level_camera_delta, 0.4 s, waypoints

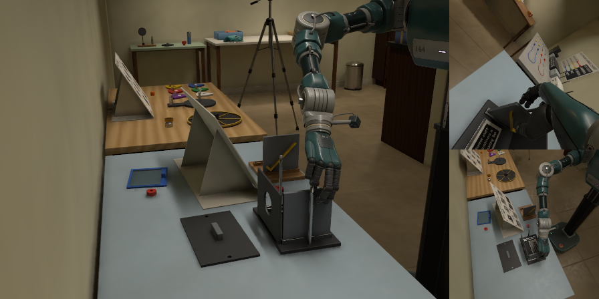R 208 445 938, -24 97 -10, 20 -5 -98, 36, tips 15 21 124, 24 72 126, 6 72 125, -10 40 66, -22 39 60. Base. Camera 575, -1 33 94, 100 2 0

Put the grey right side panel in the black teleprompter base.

R500447544499500500501t500500500i500500500m500500500r500500499l500500500 B500500499
